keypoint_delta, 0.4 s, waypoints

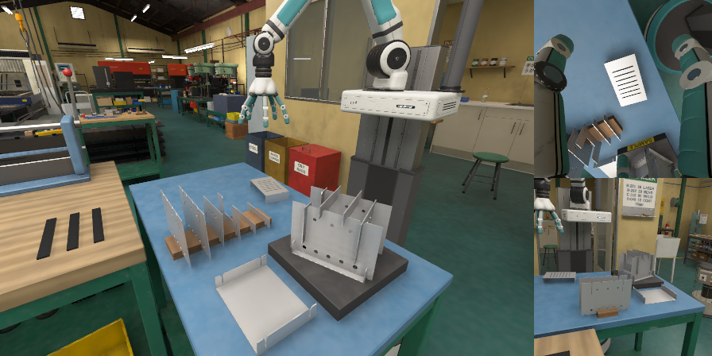R -13 150 957, 0 100 0, 66 0 -75, 158, tips 0 -90 147, 85 -28 147, 53 73 147, -53 73 147, -85 -28 147. Base. Camera 427, 0 38 93, 100 0 0

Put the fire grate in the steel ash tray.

R500500500500500500500500500 B531575470
